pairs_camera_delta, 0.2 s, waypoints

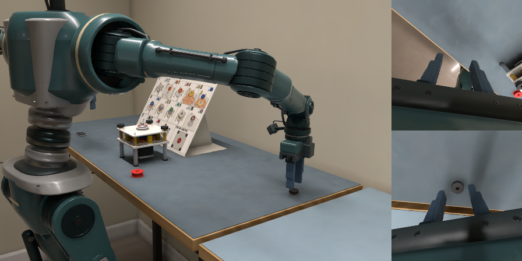R 271 139 1163, 0 97 24, 60 -19 78, 42. L -412 -95 1593, 0 97 24, 89 11 -44, 50. Base. Camera 455, 0 -97 -24

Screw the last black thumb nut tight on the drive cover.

R: position x=+0 y=+8 z=+3 rotation rx=+0.0 ry=-0.1 rz=-0.2 | L: position x=+0 y=+0 z=+0 | base forward=+0 left=+0 turn_left=+0.0
